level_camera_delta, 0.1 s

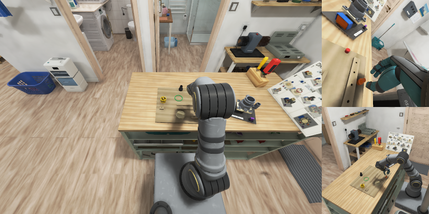R 269 597 383, 0 100 0, 84 0 -54, 21, tips 13 22 105, 20 56 106, 5 56 105. Base. Head 0 53. Camera 675, 0 80 60, 100 0 0

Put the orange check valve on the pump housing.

R502519501t500500500i500500500 E501500
